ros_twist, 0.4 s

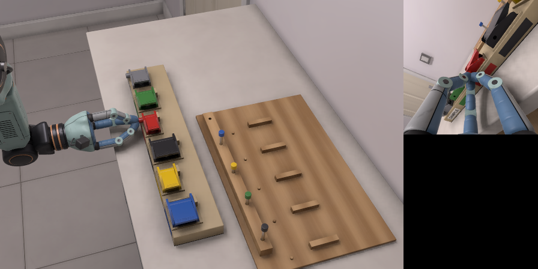R 294 501 43, 100 6 -1, -1 0 -100, 0, tips 0 -5 147, 5 3 147, -6 3 147. Base. Camera 280 -265 794, 16 67 -73, 97 -23 0

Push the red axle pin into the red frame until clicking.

twist: {linear: {x: 0.001, y: 0.001, z: 0.000}, angular: {x: 0.00, y: 0.00, z: 0.00}}
gripper: {position: 0.033}
thumb: {thumb_x: 0.000, thumb_y: 0.000, thumb_z: 0.000}
index: {index_x: 0.000, index_y: 0.000, index_z: 0.000}
middle: {middle_x: 0.000, middle_y: 0.000, middle_z: 0.000}
cmd_vel: {linear: {x: 0.000, y: 0.000}, angular: {z: 0.000}}
